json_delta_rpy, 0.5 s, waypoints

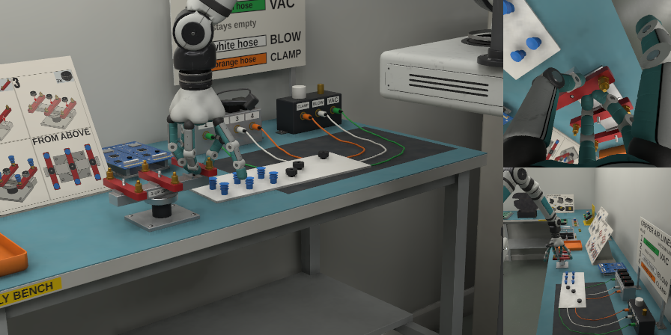R 453 377 977, 5 -4 -100, 7 100 -3, 15, tips 0 -18 146, 89 -29 145, 8 12 145, -8 12 146, -89 -29 145. Camera -722 1301 1399, 71 -64 -28, -67 -74 -3

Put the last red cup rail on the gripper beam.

{"arm": {"position": {"x": 0.1, "y": 0.0, "z": -10.1}, "rotation": {"roll": 0.0, "pitch": -0.1, "yaw": 0.0}, "grip": 0.00, "thumb": {"thumb_x": 0.0, "thumb_y": 21.1, "thumb_z": -13.4}, "index": {"index_x": -0.4, "index_y": 0.0, "index_z": 0.2}, "middle": {"middle_x": -1.3, "middle_y": -15.8, "middle_z": -8.0}, "ring": {"ring_x": 1.0, "ring_y": -18.0, "ring_z": -9.0}, "little": {"little_x": 0.2, "little_y": 0.2, "little_z": 0.1}}}
